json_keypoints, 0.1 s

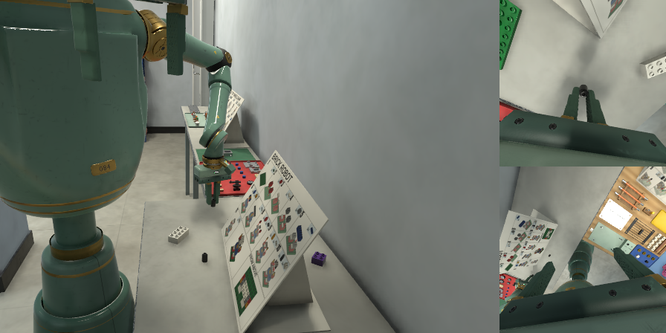R 451 -147 528, 0 0 -100, 0 -100 0, 110. L 133 391 62, 0 0 -100, -44 -90 0, 14. Base. Camera 797 -432 567, -51 79 -34, 83 55 6
{"right": {"points": [451.4, -147.1, 647.9, 451.1, -81.9, 527.9, 451.1, -211.9, 527.8]}, "left": {"points": [133.1, 390.5, 182.1, 125.9, 375.0, 62.0, 141.0, 406.1, 62.1]}, "base": [0.0, 0.0, 0.000]}

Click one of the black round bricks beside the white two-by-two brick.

{"right": {"points": [451.8, -147.3, 647.8, 451.4, -82.1, 527.9, 451.4, -212.1, 527.8]}, "left": {"points": [155.2, 399.9, 211.7, 150.7, 391.2, 91.7, 160.4, 408.7, 91.7]}}
